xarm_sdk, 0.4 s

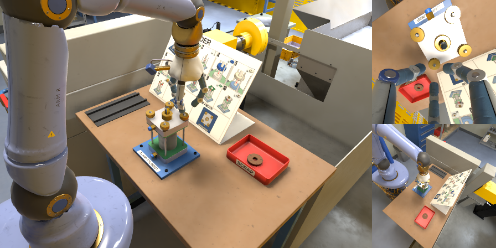R 465 21 202, 0 0 -100, 89 45 0, 35, tips 0 -25 146, 22 13 147, -22 13 147. Base. Camera 1 -407 646, 57 52 -64, 69 -72 3
arm.set_servo_cartesian([464.6, 21.3, 202.0, -179.9, -0.1, 116.8])
arm.set_gripper_position(211)
arm.move_thumb(0.0, -25.4, 146.4)
arm.move_index(22.2, 13.2, 146.8)
arm.move_middle(-22.3, 12.9, 146.6)
base.move(0.0, 0.0, 0.0)

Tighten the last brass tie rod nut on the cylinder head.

arm.set_servo_cartesian([464.0, 21.2, 183.5, -180.0, 0.3, 120.7])
arm.set_gripper_position(212)
arm.move_thumb(0.0, -24.7, 146.3)
arm.move_index(21.5, 13.8, 146.7)
arm.move_middle(-22.8, 12.6, 146.7)
